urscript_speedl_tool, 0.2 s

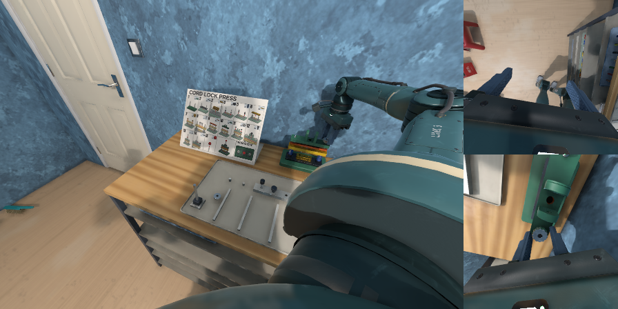R 394 381 590, 0 100 0, -14 0 99, 35. L -448 280 -38, -14 98 11, 62 0 79, 110. Base. Head -42 38. Camera 1356, 0 62 79, 100 0 0

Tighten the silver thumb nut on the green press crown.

speedl(in_tool([0.000, 0.000, 0.000, 0.00, 0.00, -0.02]), a=5) # right
rq_move(254) # right
speedl(in_tool([0.000, 0.000, 0.000, 0.00, 0.00, 0.00]), a=5) # left
rq_move(1) # left
set_base([0.000, 0.000, 0.00])
set_head([0.00, 0.00])
